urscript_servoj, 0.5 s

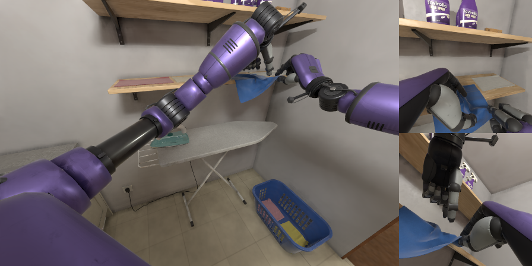R joints 104 28 -96 78 -34 -26 129, 1113 -39 1348, 82 47 -34, 30 16 94, 0, tips 26 69 219, 29 92 220, 11 79 110, -18 75 98, -39 73 89. L joints 95 2 -44 68 14 -91 89, 1067 54 1385, 58 -35 -73, -69 -69 -22, 43, tips 26 -34 218, 27 -131 219, 11 -76 130, -17 -70 116, -37 -68 104. Torso joints 398. Camera 144 37 1458, 78 36 -51, 41 -91 -1
servoj([1.8160, 0.4817, -1.6707, 1.3529, -0.5919, -0.4522, 2.2553]) # right
rq_move(255) # right
set_thumb([0.026, 0.069, 0.219]) # right
set_index([0.029, 0.092, 0.220]) # right
set_middle([0.011, 0.079, 0.110]) # right
set_ring([-0.018, 0.075, 0.098]) # right
set_little([-0.039, 0.073, 0.089]) # right
servoj([1.6536, 0.0435, -0.7664, 1.1874, 0.2441, -1.5941, 1.5533]) # left
rq_move(189) # left
set_thumb([0.026, -0.034, 0.218]) # left
set_index([0.027, -0.131, 0.219]) # left
set_middle([0.011, -0.076, 0.130]) # left
set_ring([-0.017, -0.070, 0.116]) # left
set_little([-0.037, -0.068, 0.104]) # left
set_torso([0.398])

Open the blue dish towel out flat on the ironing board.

servoj([1.8199, 0.4819, -1.6720, 1.3533, -0.5882, -0.4511, 2.2537]) # right
set_thumb([0.029, 0.103, 0.206]) # right
set_index([0.035, 0.059, 0.207]) # right
set_ring([-0.017, 0.075, 0.098]) # right
set_little([-0.038, 0.073, 0.089]) # right
servoj([1.7039, 0.0496, -0.8933, 1.2962, 0.1732, -1.7461, 1.5102]) # left
set_index([0.027, -0.130, 0.219]) # left
set_little([-0.037, -0.068, 0.105]) # left
set_torso([0.396])
